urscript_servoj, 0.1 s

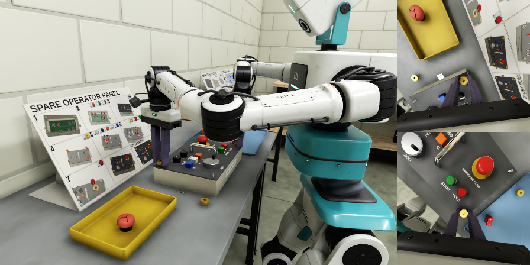R joints 93 46 -93 136 -89 88 -114, 298 -151 73, 0 0 -100, 40 -92 0, 25. L joints 79 15 -72 72 76 -101 112, 541 79 73, 0 0 -100, 86 -52 0, 25. Torso joints 356. Base. Camera 336 829 407, 11 -95 -30, -99 -13 3
servoj([1.6312, 0.8016, -1.6264, 2.3763, -1.5474, 1.5334, -1.9810]) # right
rq_move(206) # right
servoj([1.3861, 0.2686, -1.2578, 1.2497, 1.3187, -1.7602, 1.9577]) # left
rq_move(206) # left
set_torso([0.356])
set_base([0.000, 0.000, 0.0000])

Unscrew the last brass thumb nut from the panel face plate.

servoj([1.6213, 0.7957, -1.6170, 2.3765, -1.5515, 1.5411, -2.4630]) # right
rq_move(255) # right
servoj([1.3734, 0.2746, -1.2420, 1.2595, 1.3053, -1.7665, 2.4442]) # left
rq_move(255) # left
